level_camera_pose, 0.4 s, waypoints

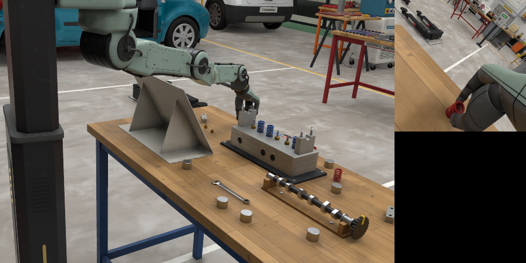R 246 652 1932, 0 100 0, 64 0 77, 9, tips 18 34 148, 21 72 150, 8 53 84, -13 49 75. Base. Camera 1549, 2 35 94, 100 -7 0
R562663733500600500564500577009t500500500i500500500m500500500r500500500 B500500500

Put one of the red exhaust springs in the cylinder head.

R562657733500600500564500577000t503519494i503481493m500500495r500501496
